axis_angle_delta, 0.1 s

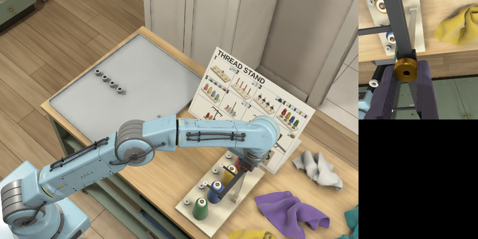R 571 -435 300, 1 0 -100, 9 -100 0, 24. Base. Camera -21 -639 1464, 42 34 -84, 66 -75 2

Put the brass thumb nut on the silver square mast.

position: -0.5 0.2 -0.1; rotation: 0.00 0.00 -1.00 24.5; gripper: 0.1
base: 0.0 0.0 0.0
